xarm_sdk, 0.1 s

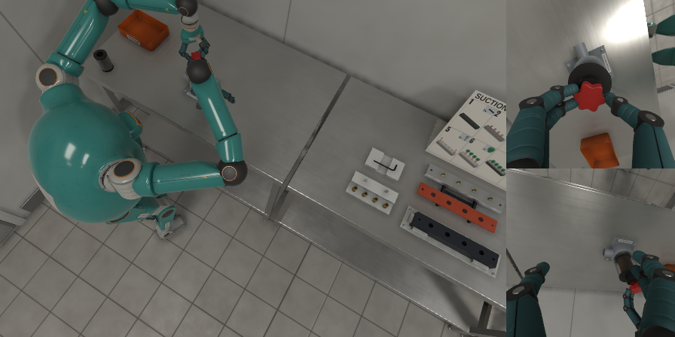R 447 -139 1157, 28 20 -94, -55 83 1, 122, tips 0 -71 145, 12 68 146, -12 68 146. L 526 91 1108, -1 0 -100, -99 11 1, 36, tips 0 27 145, 12 -26 146, -12 -25 145. Base. Camera 98 -716 2088, 27 27 -92, 76 -64 4
right.set_servo_cartesian([447.3, -138.6, 1156.6, 179.5, 20.3, -146.6])
right.set_gripper_position(822)
right.move_thumb(0.0, -70.5, 145.5)
right.move_index(11.5, 68.5, 146.5)
right.move_middle(-11.5, 68.5, 146.5)
left.set_servo_cartesian([526.3, 91.1, 1107.6, 179.6, 0.2, -96.3])
left.set_gripper_position(240)
left.move_thumb(0.0, 27.5, 144.8)
left.move_index(11.5, -25.6, 145.6)
left.move_middle(-11.5, -25.0, 145.4)
base.move(0.0, 0.0, 0.0)

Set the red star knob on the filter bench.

right.set_servo_cartesian([447.9, -138.7, 1156.1, 179.5, 20.2, -146.6])
right.move_thumb(0.0, -69.8, 145.0)
right.move_index(11.5, 68.9, 146.3)
right.move_middle(-11.5, 68.9, 146.3)
left.set_servo_cartesian([528.0, 90.6, 1108.6, 179.8, 0.2, -68.2])
left.set_gripper_position(141)
left.move_thumb(0.0, -7.2, 128.9)
left.move_index(11.5, 0.1, 136.6)
left.move_middle(-11.5, -0.2, 136.5)
base.move(-0.1, 0.1, 0.0)
